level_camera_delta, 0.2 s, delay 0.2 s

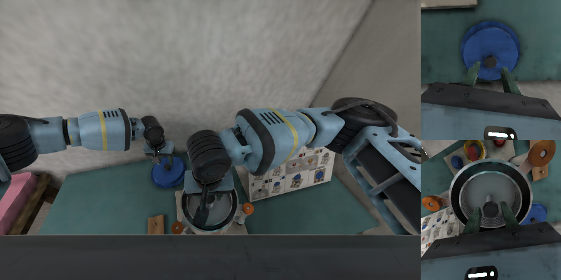R -3 415 154, 1 100 1, -100 1 -8, 43. L -208 544 362, 0 100 0, -100 0 2, 47. Base. Camera 636, 0 74 67, 100 0 0

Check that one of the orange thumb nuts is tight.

R494466525500503501500 L500500500
